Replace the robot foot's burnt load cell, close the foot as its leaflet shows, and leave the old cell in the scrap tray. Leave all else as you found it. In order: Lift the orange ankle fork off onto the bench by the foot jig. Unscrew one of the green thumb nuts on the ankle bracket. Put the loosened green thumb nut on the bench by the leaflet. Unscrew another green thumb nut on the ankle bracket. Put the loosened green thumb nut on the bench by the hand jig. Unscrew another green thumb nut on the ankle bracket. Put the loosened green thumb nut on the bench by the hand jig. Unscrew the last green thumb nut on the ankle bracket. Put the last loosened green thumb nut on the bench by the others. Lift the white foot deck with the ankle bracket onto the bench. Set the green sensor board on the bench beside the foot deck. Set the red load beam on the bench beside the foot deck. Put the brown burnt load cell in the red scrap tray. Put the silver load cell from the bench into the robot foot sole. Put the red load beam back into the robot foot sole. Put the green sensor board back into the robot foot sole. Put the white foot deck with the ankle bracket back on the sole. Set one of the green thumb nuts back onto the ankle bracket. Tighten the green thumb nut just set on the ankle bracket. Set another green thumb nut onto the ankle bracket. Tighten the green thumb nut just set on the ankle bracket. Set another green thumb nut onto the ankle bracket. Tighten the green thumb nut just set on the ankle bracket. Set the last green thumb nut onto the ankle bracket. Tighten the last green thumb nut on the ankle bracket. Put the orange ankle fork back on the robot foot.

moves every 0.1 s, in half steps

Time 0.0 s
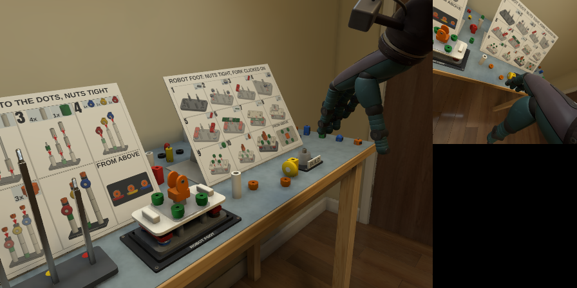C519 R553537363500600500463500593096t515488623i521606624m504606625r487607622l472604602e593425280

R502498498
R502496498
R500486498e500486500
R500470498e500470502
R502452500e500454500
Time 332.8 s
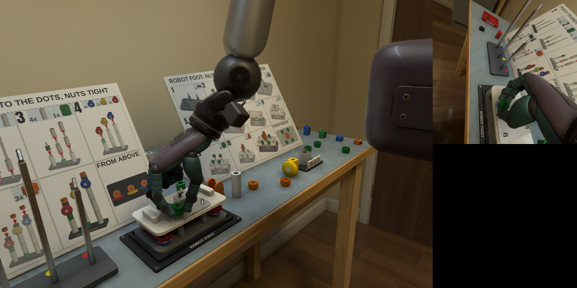C519 R482565361500600498401500488013t514533624i523560624m505562624r490543556l478541551e531429382

R496498502504592500500t505524491i499491498m501488495
R498498504504604498500t504523491
R498498504504614500500t503521492i498493497m499490495
R500498504504616500500t503519494i498494498m499491497
R500498504502616500500t502516495i499495498m500493497
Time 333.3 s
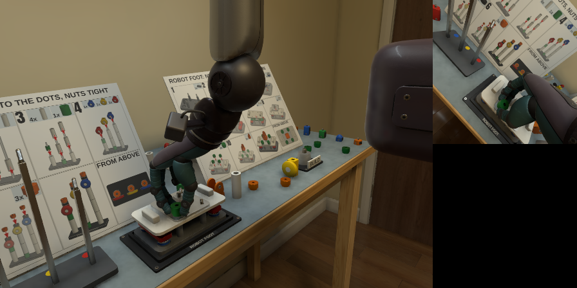C519 R481565362500600499418500557014t515532624i523560625m506561624r490543556l478541551e512426358

R500498506502614500500
R500498506502612500500i499495498
R500498504502608500500e469506422
R498500504502614500500t501518494e486516494
R500500506500624500500t501520493e495528548
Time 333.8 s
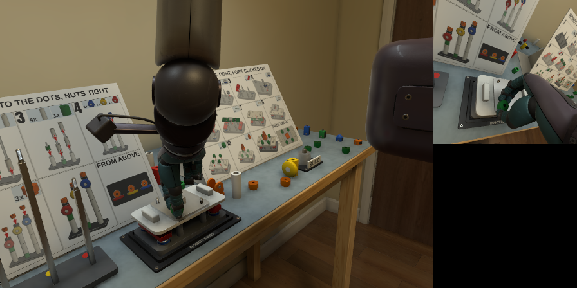C519 R481564362498600500482499598014t514530624i523559624m507560624r490543556l478541551e504426341

R504502504498634498500t503522492
R504502504498642498500t504525491i499495499m499493497
R506502504498646496500t505527490i499495498m499492496
R506502504498648498500
R506500504498648498500t505525491
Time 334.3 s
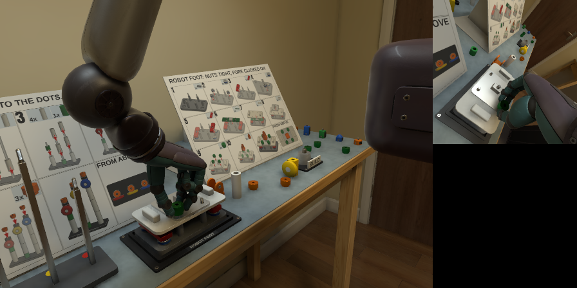C519 R481565363499600501572500570014t513531624i523559624m506560624r490543556l478541551e503434352

R506500504498648498500m500491496
R506500502498646500500t505527490i499494498e521554588
R506502502498646500500e547562621
R506500502498640500500i499493498m500490496e568568639
R504500500498626500500t505525491e581568635
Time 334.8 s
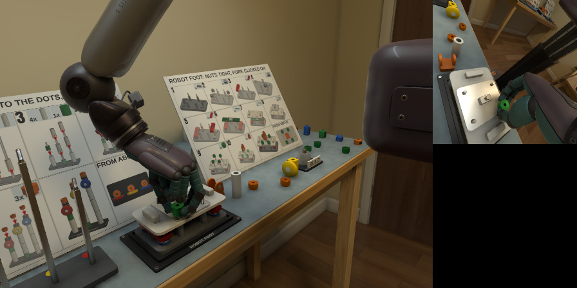C519 R481565363499600501597501477013t514532624i523560624m506561624r490543556l478541551e509445372

R504498500498598500500e573554605
R502498500498560500500t505523492i499493498m500490496
Rt505521492i499494498
Rt504519493i499494498m500491496
R504500500t503517494i499495498m500492496
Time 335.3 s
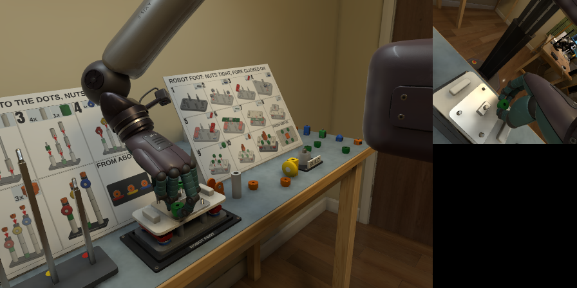C519 R481565363500600500584500446014t515533624i523561625m506562624r490543556l478541551e518451384

hold
Rt502513496i499496499m500494498
R504498500500496500500t501505499i500499500m500498500e502510506
R504496500500488500500t500499500i500501500m500501500e504512508
R502492500500466500500t500497500i500503500m500503500e498512502
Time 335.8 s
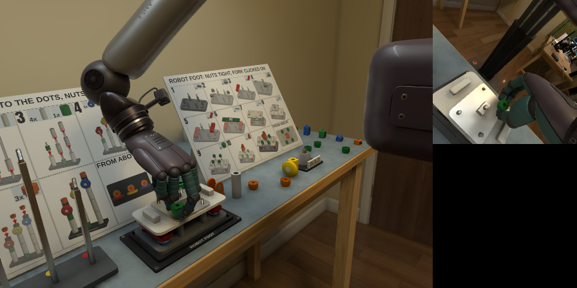C519 R482565363500600500586500449017t515530624i524561625m505563625r490543556l478541551e518452385

R502488500500438500500t500496500i500505500m500505500
R502488498500404502500t500494499i500506500m500506500r500498503l500500503
R502492498500376500500t500496500i500505501r500499503l500499503
R502494498500356500500m501502500r500498506l501498506
R500496498502348500500r500499504l500499504
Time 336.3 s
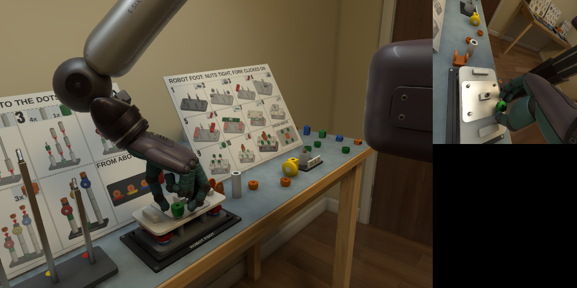C519 R482563363500600499598501521029t514525624i523568626m506569625r490541561l479540555e513450380

R500496498502344500500l500500503
R500496498502344500500r500500502l500500502
R500496498502344500500r500500502
R502496498502344500500r500500502
R502496498500344500500r500500502l500500501
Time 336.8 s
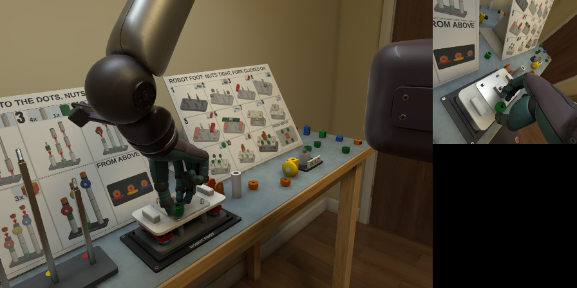C519 R481563363499600500528500596029t514525624i523568626m506569625r490541564l478540558e511440371

R502498498500344500500i501501500m500500501
R504498496500344500500r500500502e546454517
R506498494500344500500r500499501
R506500494500344500500l501499501e575474557
R508498492500344500500
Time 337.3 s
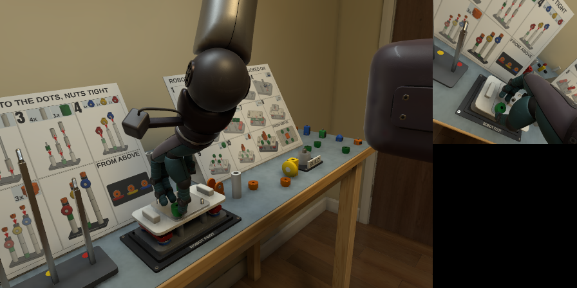C519 R480563363500600500428500569029t515524624i524569625m506569626r490540566l479539560e520431374

R508498494500344500500t500501500
R510498494498344500500e637516604
R512500498500344500500
R514500502500348502500
R512498510502350502500
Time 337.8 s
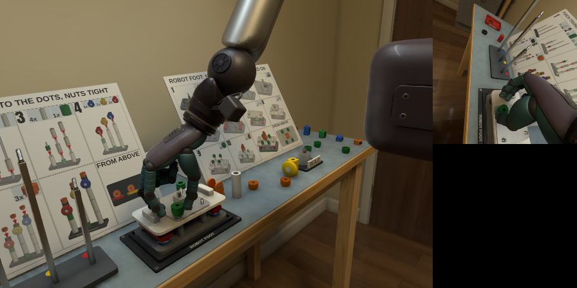C519 R481563359501600499405500468029t515525624i524569625m506569626r490540566l479539560e545435393

R510496516502352502500e639662600
R506496520502352502500
R504496516500350502500
R502498508498346500500
R502500502496346500500
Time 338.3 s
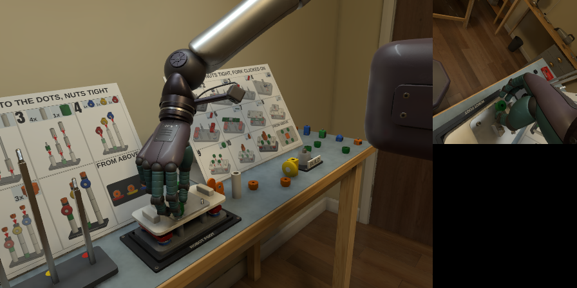C519 R482563362499600502480502402029t515525624i524569625m506569626r490540566l479539560e558463406

R500502500496356498500
R500506498498374498500
R500504498498412498500
R502502498500450498500
hold
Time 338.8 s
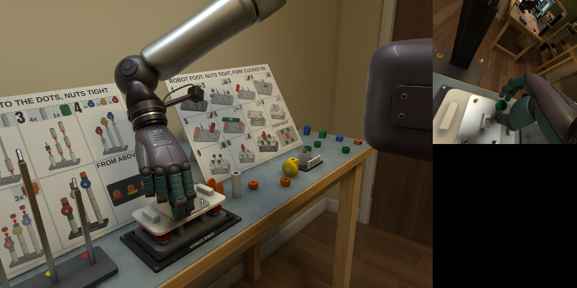C519 R481564362499600500547500412029t515525624i524569625m506569626r490540566l479539560e541469402

R502498500500492498500
hold
hold
hold
Rt500505500i500495500m500494500
hold
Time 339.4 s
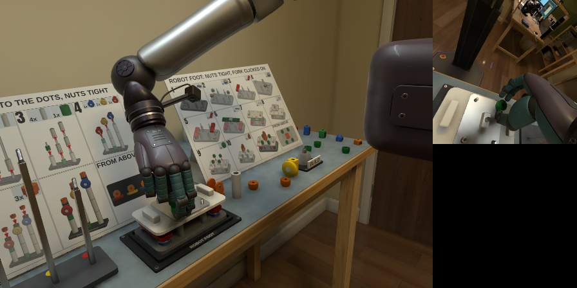C519 R481564362500600500549500413027t515526624i524568626m506568626r490540566l479539560e539469402

Rt500505500i500494500m500494500
Rt500504500i500496500m500496500
Rt500506498i499497499m500497498l500500499
Rt501516494i499493497m499493496r500500497l500500498
R504500498500508500500t502521492i498491496m499491495l501500497
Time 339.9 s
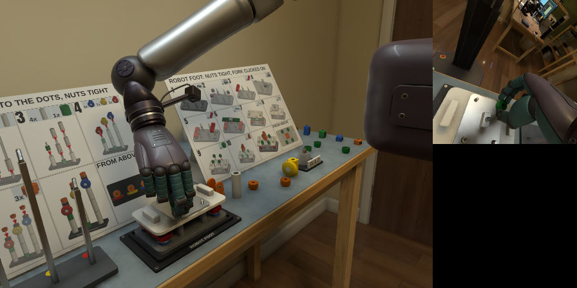C519 R481564362500600500549500413015t515531624i524561625m506562625r490540565l479539559e539469402

R506500500500528500500t502521493m499490496r500500497e530506512
R506498500500556500500t502523492i498490497m500489496r500500497l501501497
R506498500500592502500t503524491i498489497m500488495r500500497
R506498498500620502500t504527489i498488496m500486494r500500497l500500498
R506498498500638500500t504529488i498487495r500500497l500500498
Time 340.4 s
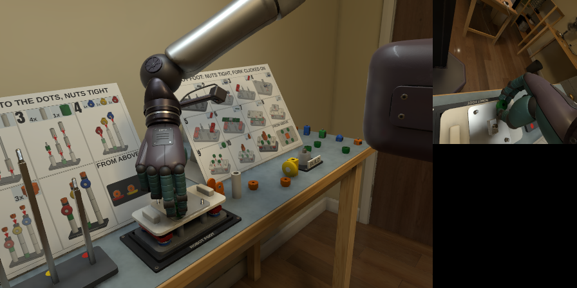C519 R482564362500600501499501400014t514532624i523560625m506561625r490540560l479539555e550468405

R504498496498646500500t504527489i499488496l500500498
R504500496498648500500t504524490i499490496m499488494r500501497l500501498
R502500494498648502500t504522492i499492497m499489495l500501498
R502500492498648502500t505519494i498494498m500491496
R500498492498648502500t505518494i498495498m500492497r499501499l500501499
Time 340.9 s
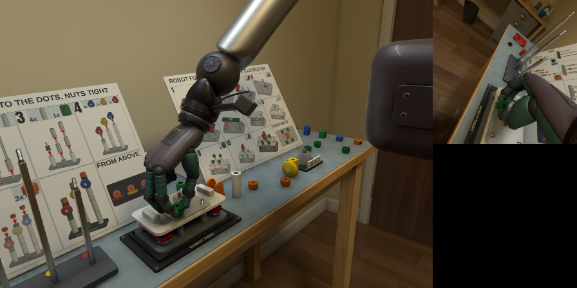C519 R482564361501600500414501449013t512531624i524558624m506561624r491540557l479540552e558449403

R498498496498648502500t506518494l500501499e333368378
R498496500502648502500t507518494i499497499m500493497r499501499
R498498502504648500500t509520493r500502499e343448376
R500498504506648498500t509522493i500497499m500492497
R502498504506648498500t509523492i499496498
